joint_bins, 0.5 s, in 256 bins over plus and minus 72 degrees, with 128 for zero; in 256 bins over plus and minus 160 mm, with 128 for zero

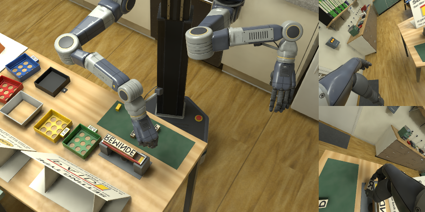R joints 26 81 -91 80 71 -56 20, 563 -26 118, -6 -5 -100, 78 62 -8, 14, tips 15 26 124, 15 66 125, 6 45 63, -10 43 56, -22 42 51. L joints -14 105 75 107 -71 -102 -89, 422 398 300, 0 0 -100, -100 0 0, 96, tips 15 12 123, 21 -106 124, 4 -106 125, -13 -107 122, -28 -104 102. Torso joints 631. Base. Camera 1327 100 1408, -59 -7 -81, -13 99 1

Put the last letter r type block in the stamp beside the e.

114 132 126 117 105 100 206 0 128 128 128 128 128 128 128 128 128 128 128 128 128 128 128 128 128 128 128 128 128 128 255 128 128 128 128 128 128 128 128 128 128 128 128 128 128 128 127 128 128 128
